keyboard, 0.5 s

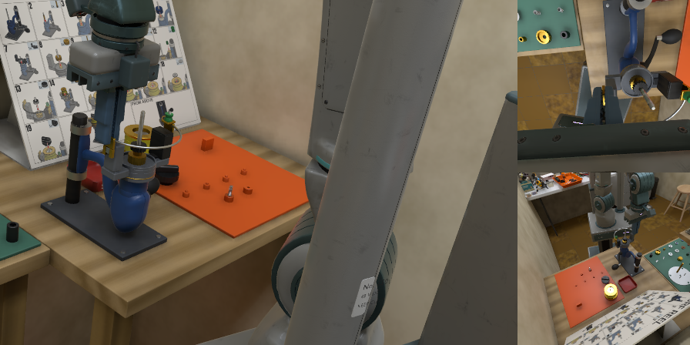R -126 384 869, 0 100 0, 61 0 79, 3. Camera 564, 8 42 90, 98 -19 0

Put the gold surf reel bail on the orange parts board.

> d1 r28 w3 q2 x3
